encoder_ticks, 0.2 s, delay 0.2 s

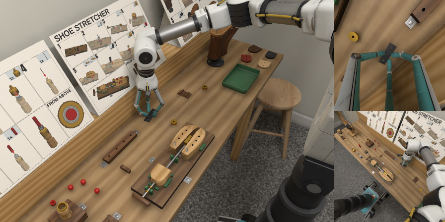R joints 74 29 -96 64 -98 71 -150, 612 -142 13, 0 0 -100, 99 10 0, 20, tips 0 -22 199, 9 7 200, -13 8 200. Torso joints 422. Base. Camera 125 551 835, 36 -62 -69, -87 -50 0
2887,2383,958,2771,936,2854,346,20,0,-22,199,9,7,200,-13,8,200,422,0,0,2048

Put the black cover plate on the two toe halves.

2886,2408,954,2805,931,2851,356,15,0,-22,199,3,1,199,-14,8,200,422,0,0,2048
